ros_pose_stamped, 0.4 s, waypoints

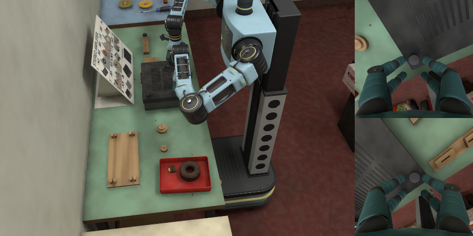R 319 -192 919, 0 0 -100, -64 -77 0, 31, tips 18 -24 131, 19 24 131, -19 23 131, -19 -24 131. L 317 41 920, 0 0 -100, -47 -88 0, 31, tips 19 23 131, 19 -24 131, -19 -23 131, -19 23 131. Base. Camera 428 1248 2030, -5 -68 -73, -99 11 -4
right_pose: {position: {x: 0.3186, y: -0.1924, z: 0.9192}, orientation: {x: -0.940, y: 0.342, z: 0.000, w: 0.001}}
right_gripper: {position: 0.0313}
right_thumb: {thumb_x: 0.0184, thumb_y: -0.0238, thumb_z: 0.1308}
right_index: {index_x: 0.0186, index_y: 0.0237, index_z: 0.1306}
right_middle: {middle_x: -0.0186, middle_y: 0.0229, middle_z: 0.1307}
right_ring: {ring_x: -0.0186, ring_y: -0.0236, ring_z: 0.1309}
left_pose: {position: {x: 0.3168, y: 0.0407, z: 0.9195}, orientation: {x: 0.970, y: -0.242, z: -0.002, w: 0.001}}
left_gripper: {position: 0.0308}
left_thumb: {thumb_x: 0.0186, thumb_y: 0.0235, thumb_z: 0.1310}
left_index: {index_x: 0.0186, index_y: -0.0236, index_z: 0.1308}
left_middle: {middle_x: -0.0186, middle_y: -0.0233, middle_z: 0.1311}
left_ring: {ring_x: -0.0186, ring_y: 0.0233, ring_z: 0.1309}
base: {forward: 0.0000, left: 0.0000, turn_left: 0.000}

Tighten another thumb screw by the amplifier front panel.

right_pose: {position: {x: 0.3174, y: -0.1947, z: 0.9205}, orientation: {x: -0.957, y: 0.289, z: 0.001, w: 0.000}}
right_gripper: {position: 0.0315}
right_index: {index_x: 0.0186, index_y: 0.0238, index_z: 0.1305}
right_middle: {middle_x: -0.0186, middle_y: 0.0225, middle_z: 0.1305}
right_ring: {ring_x: -0.0186, ring_y: -0.0231, ring_z: 0.1310}
left_pose: {position: {x: 0.3161, y: 0.0394, z: 0.9188}, orientation: {x: 0.982, y: -0.188, z: -0.002, w: 0.002}}
left_thumb: {thumb_x: 0.0186, thumb_y: 0.0236, thumb_z: 0.1311}
left_index: {index_x: 0.0186, index_y: -0.0229, index_z: 0.1307}
left_middle: {middle_x: -0.0186, middle_y: -0.0232, middle_z: 0.1305}
left_ring: {ring_x: -0.0186, ring_y: 0.0229, ring_z: 0.1305}
base: {forward: 0.0000, left: 0.0001, turn_left: 0.000}
